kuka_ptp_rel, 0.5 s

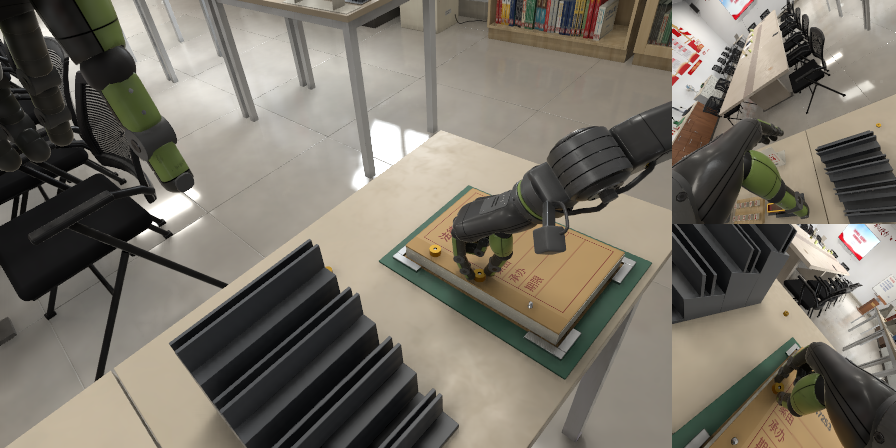R joints 55 83 -68 130 -131 58 -127, 407 -311 48, 0 -1 -100, 100 8 0, 1, tips 8 34 124, 22 57 126, 6 45 70, -10 41 62, -21 40 56. L joints 112 7 -53 68 61 -115 50, 515 29 450, 0 0 -100, -100 0 0, 96, tips 15 12 123, 21 -106 124, 4 -106 125, -13 -107 122, -28 -104 102. Torso joints 336. Camera 270 132 567, 49 -57 -66, -83 -53 -16

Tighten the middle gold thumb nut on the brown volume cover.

R: PTP_REL {A1 -0.05, A2 0.03, A3 -0.02, A4 0.00, A5 -0.06, A6 -0.06, A7 0.02}
R: GRIP(0.0)
R: SET_thumb({thumb_x 0.5, thumb_y -6.8, thumb_z 0.1})
R: SET_index({index_x -2.6, index_y 7.7, index_z 2.3})
